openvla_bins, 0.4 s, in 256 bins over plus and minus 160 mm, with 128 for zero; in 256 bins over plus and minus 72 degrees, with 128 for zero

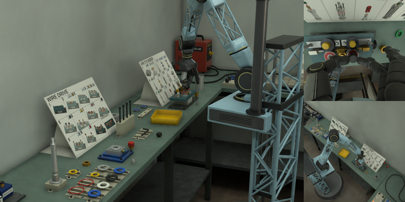R 220 -95 2790, 4 93 37, 45 -35 82, 19, tips 0 -25 159, 30 95 176, 0 17 160, -30 95 176. Base. Camera 809, -1 -96 -28

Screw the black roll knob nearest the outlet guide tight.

129 128 127 127 200 150 7 128 128 128 128 128 128 128 128 128 128 128 128 128 128 128
